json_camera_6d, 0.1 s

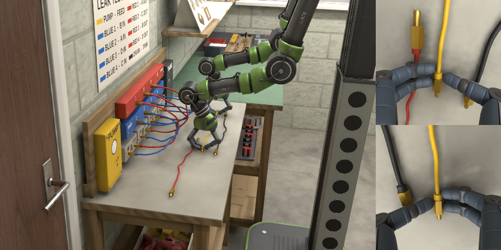R 134 -49 2017, -8 91 41, -98 -15 14, 12, tips 0 -15 127, 12 13 131, -12 15 131. L 58 94 1683, -8 91 41, 98 14 -12, 12, tips 0 15 127, 12 -13 131, -12 -15 131. Base. Camera 1614, 2 -92 -40
{"right": {"position": [0.134, -0.049, 2.017], "rotation": [-0.186, 0.386, -0.904, -0.979, -0.151, 0.137], "gripper": 0.012, "thumb": [0.000, -0.015, 0.127], "index": [0.012, 0.013, 0.131], "middle": [-0.012, 0.015, 0.131]}, "left": {"position": [0.058, 0.094, 1.683], "rotation": [0.170, -0.389, 0.906, 0.982, 0.142, -0.123], "gripper": 0.012, "thumb": [0.000, 0.015, 0.127], "index": [0.012, -0.013, 0.131], "middle": [-0.012, -0.015, 0.131]}, "base": [0.000, 0.000, 0.000]}

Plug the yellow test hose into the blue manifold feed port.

{"right": {"position": [0.132, -0.048, 2.017], "rotation": [-0.185, 0.386, -0.904, -0.979, -0.156, 0.134], "gripper": 0.001, "thumb": [0.000, -0.007, 0.124], "index": [0.012, 0.007, 0.127], "middle": [-0.012, 0.007, 0.127]}, "left": {"position": [0.057, 0.097, 1.684], "rotation": [0.169, -0.389, 0.906, 0.982, 0.146, -0.121], "gripper": 0.013, "thumb": [0.000, 0.018, 0.130], "index": [0.012, -0.008, 0.131], "middle": [-0.012, -0.016, 0.131]}, "base": [0.000, 0.000, 0.000]}
